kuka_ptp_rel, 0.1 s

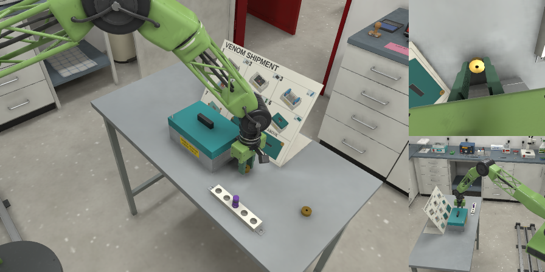R joints 0 66 78 0 36 -122, 1015 -5 9, 0 0 -100, -85 -53 0, 28. Torso joints 816. Base. Camera 765 -669 818, 12 72 -68, 98 -17 -1

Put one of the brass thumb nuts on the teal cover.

PTP_REL {A1 0.00, A2 -0.73, A3 0.16, A4 0.00, A5 0.57, A6 0.00}
GRIP(0.0)
